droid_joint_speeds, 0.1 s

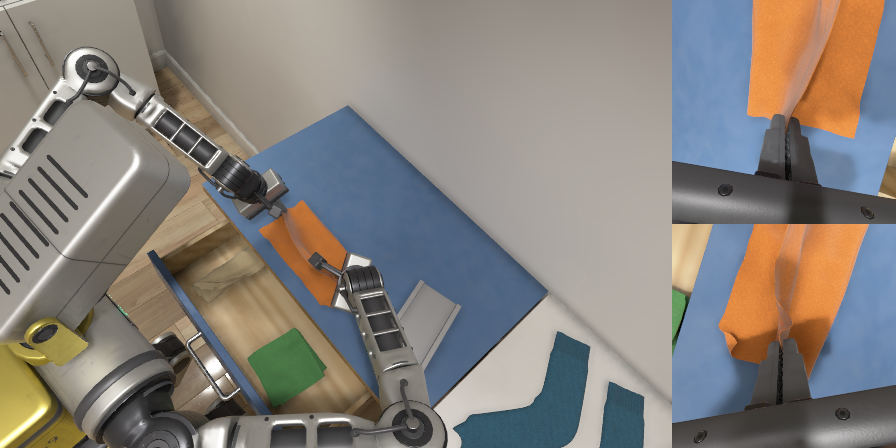R joints 104 49 -122 107 -90 41 -63, 485 -163 865, 28 33 -90, 82 41 41, 2. L joints 107 25 -125 103 -111 43 -17, 514 65 866, 45 -19 -87, -84 25 -48, 2. Torso joints 369. Base. Camera 96 -360 1789, 45 28 -85, 67 -73 11

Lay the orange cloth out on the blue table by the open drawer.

[-0.07, -0.18, -0.11, 0.06, -0.46, 0.01, 0.12, 0.98, -0.12, -0.02, -0.05, 0.13, -0.49, 0.09, 0.34, 0.96, 0.000, 0.000, 0.000, 0.00]
